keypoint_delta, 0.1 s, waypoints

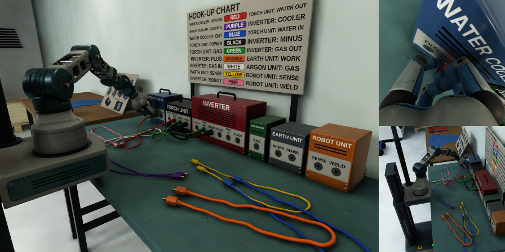R -217 331 1388, 55 75 36, 56 -1 -83, 12, tips 0 -11 157, -12 0 128, 0 20 158, 24 0 97. Base. Camera 391, -1 28 96, 100 2 0

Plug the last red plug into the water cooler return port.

R505500502506500490493500509t500496503i500500501m500487494r500500502 B500500500
